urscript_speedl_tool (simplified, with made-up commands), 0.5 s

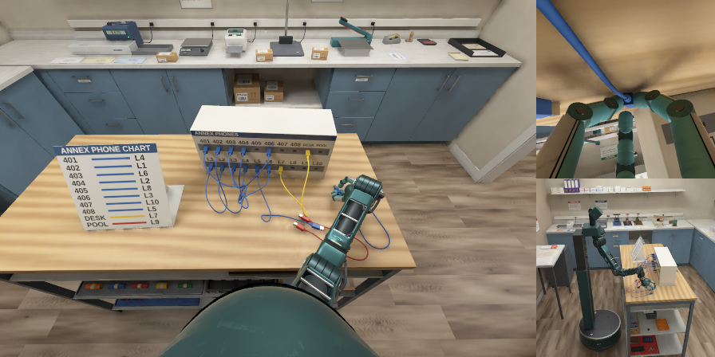R 280 650 486, -19 68 71, -79 -53 30, 13, tips 0 -10 154, 16 9 153, -14 8 152. Base. Head 0 50. Camera 669, 0 77 64, 100 0 0

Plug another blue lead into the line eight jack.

speedl(in_tool([0.000, 0.000, 0.000, 0.00, 0.00, 0.00]), a=5)
rq_move(255)
set_thumb([0.000, 0.006, -0.007])
set_index([0.000, 0.000, 0.000])
set_middle([0.000, 0.000, 0.000])
set_base([0.000, 0.000, 0.000])
set_head([0.00, 0.00])
